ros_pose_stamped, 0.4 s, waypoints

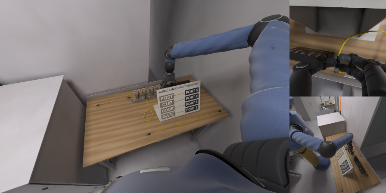R 776 -432 176, 11 -17 -98, -8 98 -18, 5, tips 0 -15 158, 15 12 160, -15 13 159. Base. Head -15 48. Camera 133 -29 850, 64 -17 -75, -26 -97 0
pose: {position: {x: 0.7761, y: -0.4318, z: 0.1761}, orientation: {x: -0.045, y: 0.994, z: -0.088, w: 0.050}}
gripper: {position: 0.0046}
thumb: {thumb_x: 0.0000, thumb_y: -0.0148, thumb_z: 0.1580}
index: {index_x: 0.0152, index_y: 0.0118, index_z: 0.1596}
middle: {middle_x: -0.0152, middle_y: 0.0129, middle_z: 0.1594}
base: {forward: 0.0000, left: 0.0000, turn_left: 0.000}
head: {pan: -0.262, tilt: 0.839}

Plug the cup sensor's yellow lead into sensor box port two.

pose: {position: {x: 0.7817, y: -0.5001, z: 0.1443}, orientation: {x: -0.052, y: 0.996, z: -0.002, w: -0.072}}
gripper: {position: 0.0000}
thumb: {thumb_x: 0.0000, thumb_y: -0.0070, thumb_z: 0.1537}
index: {index_x: 0.0152, index_y: 0.0057, index_z: 0.1567}
middle: {middle_x: -0.0152, middle_y: 0.0064, middle_z: 0.1561}
base: {forward: -0.0001, left: 0.0000, turn_left: -0.001}
